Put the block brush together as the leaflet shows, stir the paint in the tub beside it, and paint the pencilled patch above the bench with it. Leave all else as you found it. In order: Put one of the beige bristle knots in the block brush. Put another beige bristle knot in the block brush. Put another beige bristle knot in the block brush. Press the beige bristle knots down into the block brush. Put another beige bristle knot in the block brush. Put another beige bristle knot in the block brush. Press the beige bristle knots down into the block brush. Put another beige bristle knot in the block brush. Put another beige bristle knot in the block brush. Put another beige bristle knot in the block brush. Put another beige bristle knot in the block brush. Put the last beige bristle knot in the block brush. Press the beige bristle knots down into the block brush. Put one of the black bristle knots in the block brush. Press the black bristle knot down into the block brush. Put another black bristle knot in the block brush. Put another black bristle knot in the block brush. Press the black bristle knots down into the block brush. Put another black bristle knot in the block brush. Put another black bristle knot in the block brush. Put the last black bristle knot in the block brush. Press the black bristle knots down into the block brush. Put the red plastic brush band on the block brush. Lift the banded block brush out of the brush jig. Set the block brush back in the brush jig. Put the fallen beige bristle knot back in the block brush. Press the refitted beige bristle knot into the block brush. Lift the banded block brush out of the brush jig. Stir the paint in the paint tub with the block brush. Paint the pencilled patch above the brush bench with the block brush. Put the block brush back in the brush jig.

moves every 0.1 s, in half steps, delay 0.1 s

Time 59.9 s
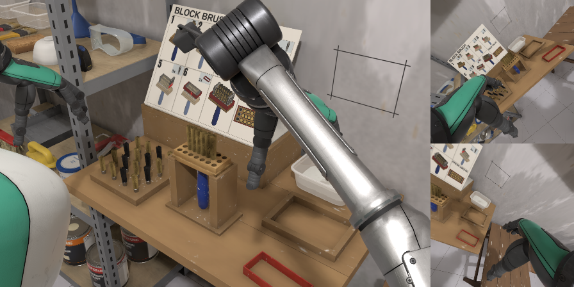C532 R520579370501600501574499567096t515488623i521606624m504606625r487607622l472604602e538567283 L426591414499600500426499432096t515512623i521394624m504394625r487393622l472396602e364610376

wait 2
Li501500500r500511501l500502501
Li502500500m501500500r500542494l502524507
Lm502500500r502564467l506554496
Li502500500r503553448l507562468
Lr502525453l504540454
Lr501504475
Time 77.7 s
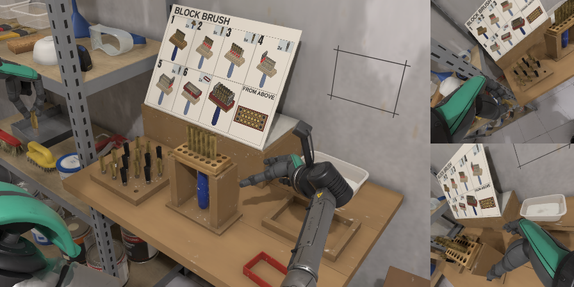C532 R520634440421547540552517584096t515488623i521606624m504606625r487607622l472604602e508615324 L393611467499600500438500421005t515463625i524443626m506444626r490457556l478458551e298590435

Le507522505
L500496500e509524507
Le511526507
Le511528507
Le513530506
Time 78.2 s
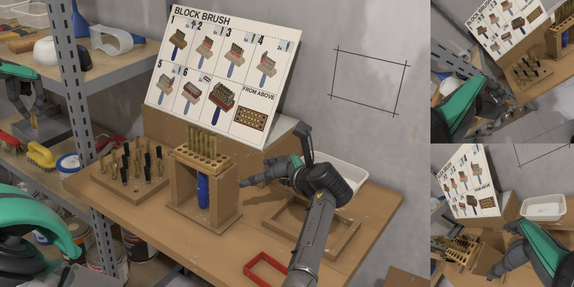C532 R520634440421547540552517584096t515488623i521606624m504606625r487607622l472604602e509615324 L393611467499600500438499421005t515463625i524443626m506444626r490457556l478458551e300596436

Le517536508
Le521540509
Le526546511
Le532552512
Le540558511
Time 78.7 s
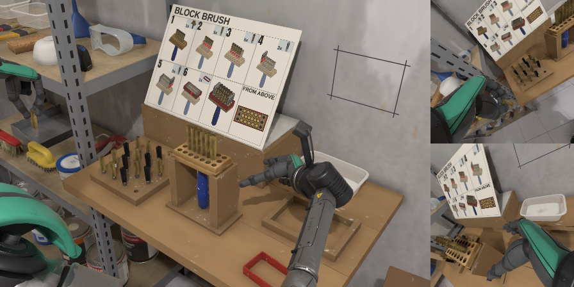C532 R520634440421547540552517584096t515488623i521606624m504606625r488607622l472604602e509615324 L393611467499600500438500421004t515463625i524443626m506444626r490457556l478458551e307608439

Li498508496e541556509
hold
hold
hold
L522504495e493474511
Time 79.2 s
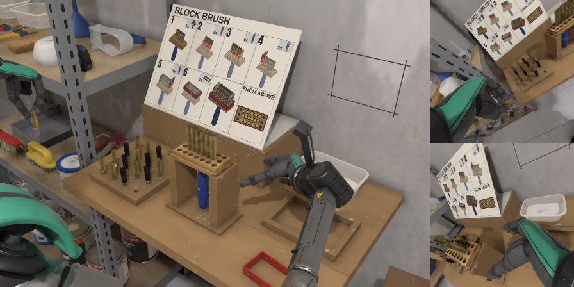C532 R520634440421547540552517584096t515488623i521606624m504606625r488607622l472604602e509615324 L393611467499600500438499421005t514463625i523443625m506444626r490457556l478458551e312615440

L543510492e487440522
L556512493
L558510496
L563506500
L571504503
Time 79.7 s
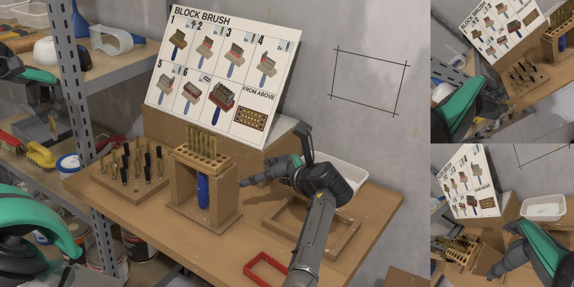C532 R520634440421547540552517584096t515488623i521606624m504606625r488607622l472604602e509615324 L407613466498600500438499421005t514463625i523443625m506444626r490457556l478458551e315602448

L579504504
L583502503
L587498505
L588494507
L590490508
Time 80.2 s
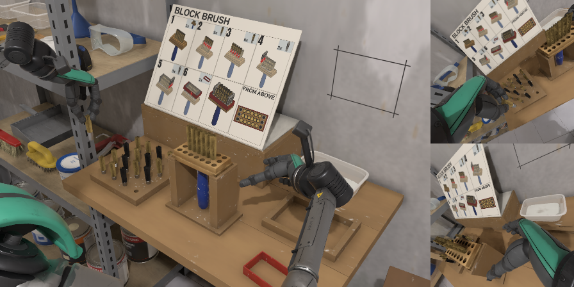C532 R520634440421547540552517584096t515488623i521606624m504606625r488607622l472604602e509615324 L426614467499600499438499422005t514463625i523443625m506444626r490457556l478458551e336610456

L590486508
L590486508
L588486509
L588486507
L587484505
